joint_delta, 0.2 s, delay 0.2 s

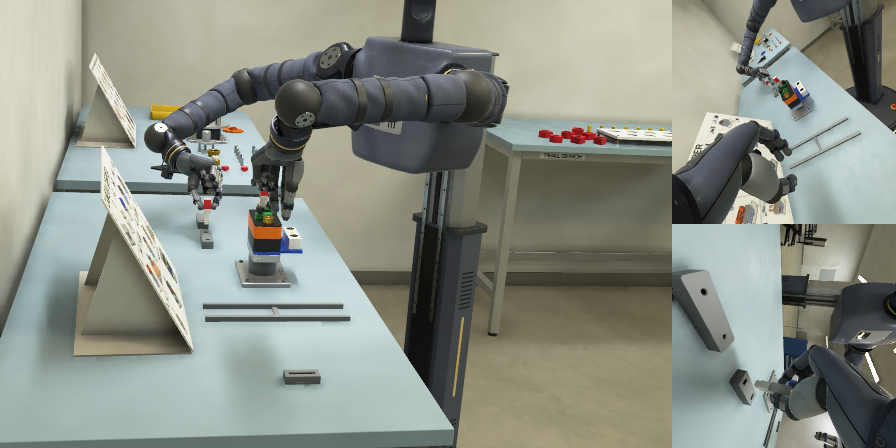R joints 35 73 -57 92 139 -82 -172, 391 -289 933, 33 73 -60, -90 44 4, 4, tips 17 33 125, 16 60 126, 7 44 66, -10 42 59, -21 41 53. L joints 101 42 -106 56 138 -92 -98, 581 291 1087, 0 0 -100, 34 94 0, 26, tips 14 -26 124, 24 -67 125, 6 -67 125, -10 -40 66, -22 -39 60. Torso joints 750. Base. Camera 1465 1550 1490, -60 -76 -27, -79 60 8

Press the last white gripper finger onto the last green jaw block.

R367457662479454466498496t500506499i501494499m500500500r500500500l500500500 L500500500500500500500501t500500500i500500500m500500500r500500500l500500500 B500500500
